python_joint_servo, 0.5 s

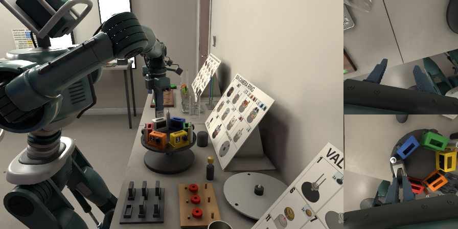R joints 118 2 -107 92 -62 75 53, 382 69 200, 0 0 -100, 49 -87 0, 10. L joints 134 76 -125 124 -77 92 14, 349 330 197, 0 0 -100, -51 -86 0, 62. Torso joints 411. Base. Camera 424 -774 505, 1 93 -37, 100 -2 -2
right.servo_j([2.057, 0.026, -1.860, 1.610, -1.082, 1.311, 0.930])
right.gripper.move(0.010)
left.servo_j([2.344, 1.333, -2.175, 2.159, -1.345, 1.604, 0.244])
left.gripper.move(0.062)
torso.move(0.411)
base.move(0.000, 0.000, 0.000)

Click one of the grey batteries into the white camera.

right.servo_j([2.040, 0.024, -1.876, 1.627, -1.102, 1.287, 0.944])
right.gripper.move(0.000)
